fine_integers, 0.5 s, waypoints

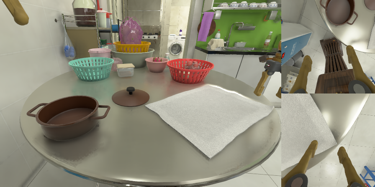R 186 -746 805, 1 0 -100, -81 -59 -1, 60. L 430 -13 1036, 0 0 -100, 0 -100 0, 100. Camera 158 -60 1020, 68 -59 -43, -65 -76 1
18646,-74597,80546,-27930,14171,-151,6041,43006,-1257,103650,-31374,8,25,10000

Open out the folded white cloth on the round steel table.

17271,-75574,80298,-27769,14080,-184,6040,43028,-1342,103731,-31384,8,-1,10000
